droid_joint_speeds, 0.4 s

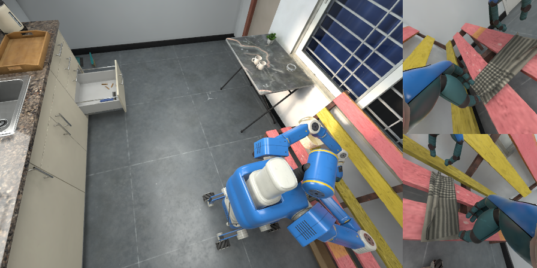R joints 62 44 -79 137 38 -114 128, 402 -99 399, 0 0 -100, 87 -50 0, 36, tips 15 21 124, 21 72 125, 4 72 125. L joints 91 37 -105 70 -33 42 112, 615 3 403, 0 0 -100, -2 100 0, 30, tips 15 -24 125, 21 -70 126, 4 -69 125. Torso joints 299. Base. Camera -544 -148 1683, 20 50 -84, 96 -28 6

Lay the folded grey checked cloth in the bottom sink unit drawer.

[0.33, -0.19, -0.28, -0.27, 0.53, -0.05, 0.89, 0.62, 0.000, 0.000, 0.000, 0.000, 0.000, 0.000, 0.000, 0.000, 0.000, 0.00, 0.00, 0.00, 0.00, 0.00, 0.00, 0.00, 0.68, 0.000, 0.000, 0.000, 0.000, 0.000, 0.000, 0.000, 0.000, 0.000, 0.000, 0.000, 0.000, 0.000]
